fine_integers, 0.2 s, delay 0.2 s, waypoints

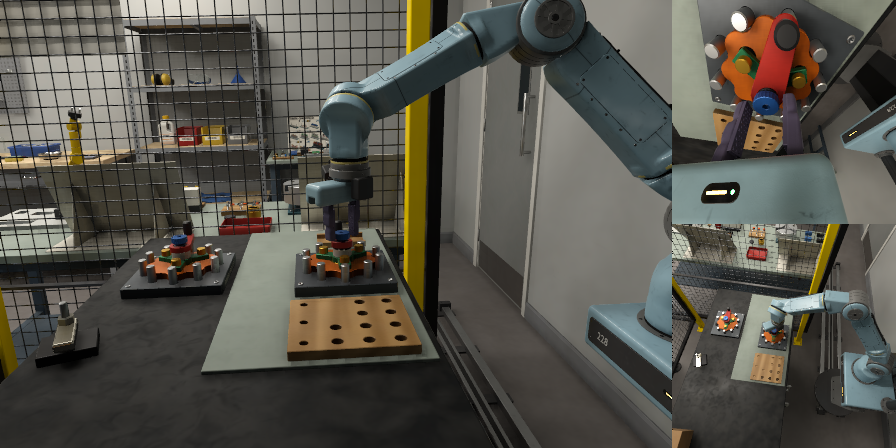R 619 -111 84, 0 0 -100, -84 -54 0, 38. Base. Camera 683 694 318, -5 -96 -27, -100 6 -3
61883,-11147,8411,27555,-15030,38,3772,0,0,0

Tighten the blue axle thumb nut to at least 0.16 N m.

62460,-11049,8205,27550,-15041,37,3720,0,18,-1
